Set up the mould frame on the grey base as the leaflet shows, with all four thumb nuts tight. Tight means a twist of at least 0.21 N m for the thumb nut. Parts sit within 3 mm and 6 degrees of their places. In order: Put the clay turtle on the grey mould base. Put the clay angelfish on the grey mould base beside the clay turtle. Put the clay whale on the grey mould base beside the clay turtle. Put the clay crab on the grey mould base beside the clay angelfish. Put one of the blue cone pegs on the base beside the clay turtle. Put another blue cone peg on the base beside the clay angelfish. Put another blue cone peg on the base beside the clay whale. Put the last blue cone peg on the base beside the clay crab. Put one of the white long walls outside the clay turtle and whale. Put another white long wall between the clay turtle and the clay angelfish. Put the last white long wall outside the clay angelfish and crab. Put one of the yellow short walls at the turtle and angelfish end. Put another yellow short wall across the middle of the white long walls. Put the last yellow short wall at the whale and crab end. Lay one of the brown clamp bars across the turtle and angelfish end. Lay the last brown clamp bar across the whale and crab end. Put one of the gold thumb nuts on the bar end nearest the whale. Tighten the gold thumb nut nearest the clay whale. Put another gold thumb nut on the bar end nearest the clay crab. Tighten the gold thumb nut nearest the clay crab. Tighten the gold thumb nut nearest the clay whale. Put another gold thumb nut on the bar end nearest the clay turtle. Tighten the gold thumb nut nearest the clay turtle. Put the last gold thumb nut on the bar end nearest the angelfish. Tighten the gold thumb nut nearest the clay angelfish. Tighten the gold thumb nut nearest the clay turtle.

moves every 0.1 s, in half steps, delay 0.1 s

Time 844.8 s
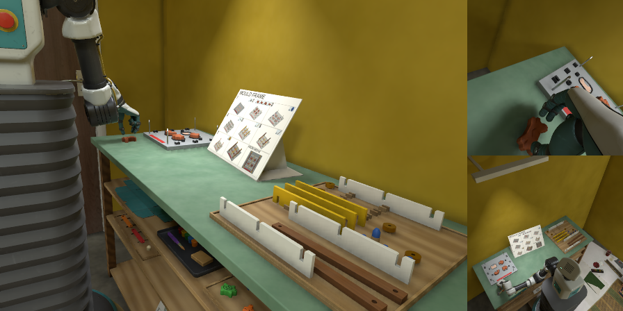C516 R381579603500600500564500577040t515519624i524574625m506574626r490540566l478539560e390543508

R500502500500542500500
R500502500500542500500
R500500498500540500500
R500500498500538500500
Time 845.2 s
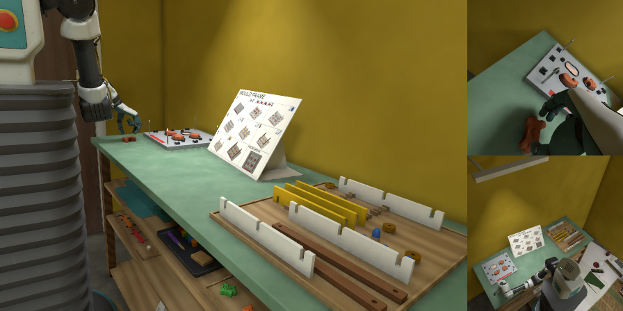C516 R381580603499600500585501553040t515519624i524574625m506574626r490540566l478539560e384541513

R498500498500530500500
R498502498500520498500
hold
R500502498
